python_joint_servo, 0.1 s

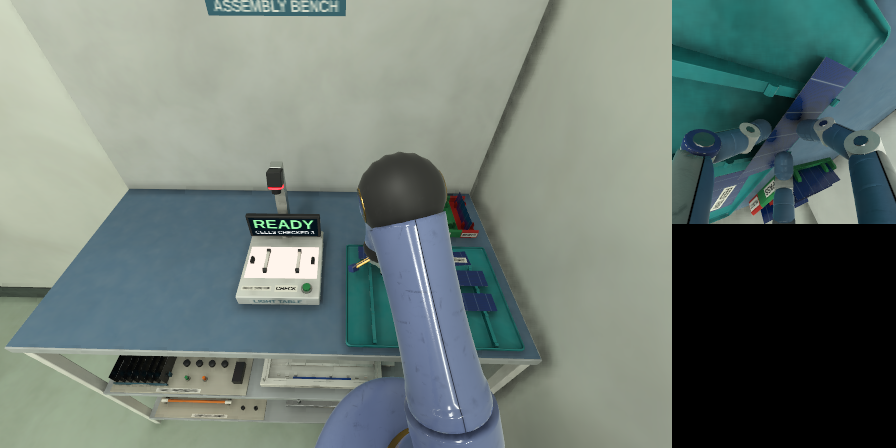R joints -22 38 -17 121 38 -12 -23, 583 8 33, 56 -18 -81, 82 -2 57, 28, tips 0 -22 147, 19 11 146, -19 11 147. Torso joints 571. Base. Head 0 46. Camera 21 151 737, 70 0 -72, 0 -100 0
arm.servo_j([-0.390, 0.658, -0.292, 2.113, 0.658, -0.203, -0.399])
arm.gripper.move(0.028)
arm.move_thumb(0.000, -0.022, 0.147)
arm.move_index(0.019, 0.011, 0.146)
arm.move_middle(-0.019, 0.011, 0.147)
torso.move(0.571)
base.move(0.000, 0.000, 0.000)
head.move(0.000, 0.798)

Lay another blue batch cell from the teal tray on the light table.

arm.servo_j([-0.398, 0.661, -0.306, 2.094, 0.663, -0.185, -0.404])
arm.move_thumb(0.000, -0.022, 0.146)
